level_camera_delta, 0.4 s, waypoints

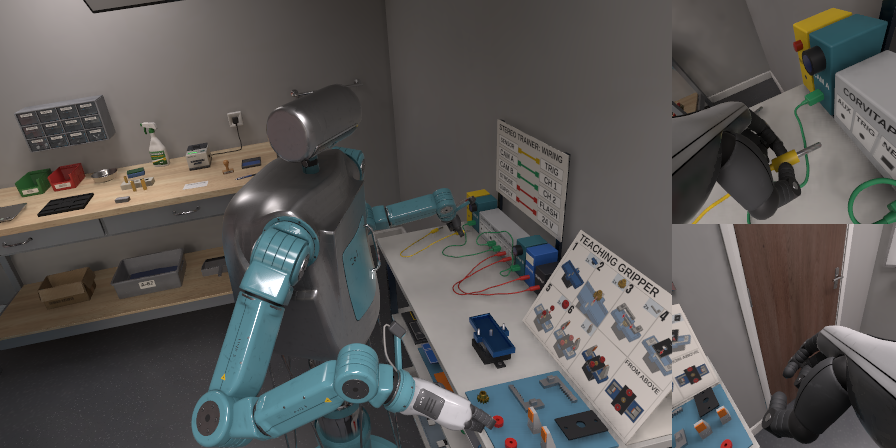R 143 671 583, 54 70 47, 66 0 -75, 12, tips 17 28 106, 18 66 108, 6 43 74. L 336 883 1536, 40 91 -6, 18 -14 -97, 1, tips 16 -35 106, 18 -57 108, 6 -45 63. Base. Camera 933, -6 45 89, 99 13 0

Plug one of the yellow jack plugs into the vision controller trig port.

R500500500500500500501t500499500i500500500m500500499 L530520501500500500499t504479487i505523484m500501501 B500500500
